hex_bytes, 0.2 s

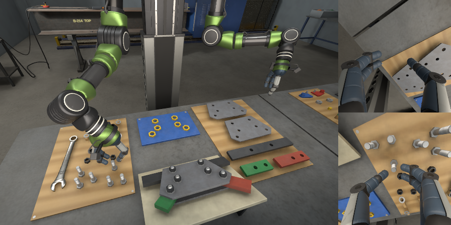R -181 484 329, 0 100 0, -100 0 -3, 26, tips 0 -22 145, 12 21 147, -12 21 147. L 532 405 712, 0 100 0, -32 0 -95, 55, tips 0 37 146, 12 -36 146, -12 -36 146. Base. Camera 537, 2 63 77, 100 -4 0

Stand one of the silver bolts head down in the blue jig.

8077FE818800800800CA9800800800800800800800800800800800800800800800905800800800800800800800800800800800800
